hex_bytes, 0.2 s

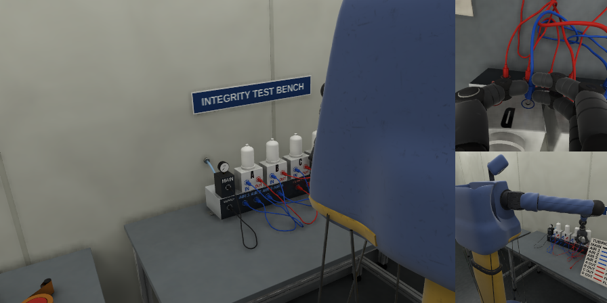R 408 654 1618, -5 100 7, -87 -1 -50, 4, tips 0 -16 158, 15 10 159, -15 12 161. Base. Camera 799, -2 32 95, 100 6 0

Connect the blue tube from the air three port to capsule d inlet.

7DC803824800800800FFF800800800800800800800800800800800800
